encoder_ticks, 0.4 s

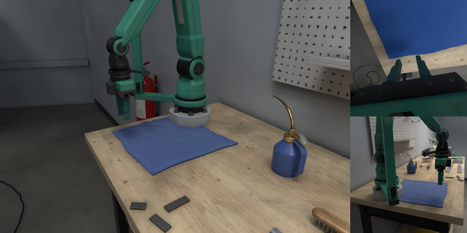R joints 38 4 135 41 4, 233 -182 101, 0 0 -100, 66 75 0, 39. Camera 934 179 415, -89 -23 -39, -25 97 -1
2479,2088,3587,2517,2091,39

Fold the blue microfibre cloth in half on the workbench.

2650,2200,3597,2397,1948,42
